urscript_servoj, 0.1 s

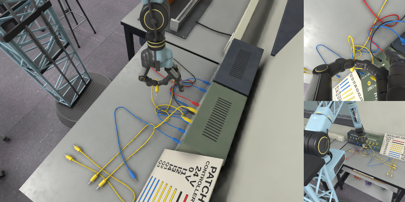R joints -2 57 -9 107 -18 7 -9, 709 -109 154, 16 -18 -97, 91 41 7, 0, tips 0 -12 159, 30 95 176, 0 7 161, -30 95 176. Torso joints 855. Camera 811 -469 712, -15 44 -89, 93 37 3
servoj([-0.0347, 0.9947, -0.1634, 1.8755, -0.3172, 0.1176, -0.1485])
rq_move(255)
set_thumb([0.000, -0.012, 0.159])
set_index([0.030, 0.095, 0.176])
set_middle([0.000, 0.007, 0.161])
set_ring([-0.030, 0.095, 0.176])
set_torso([0.855])

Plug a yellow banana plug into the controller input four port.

servoj([-0.0683, 1.0018, -0.1258, 1.8300, -0.4051, 0.1328, -0.2474])
set_thumb([0.000, 0.003, 0.149])
set_index([0.030, 0.094, 0.176])
set_middle([0.000, -0.016, 0.144])
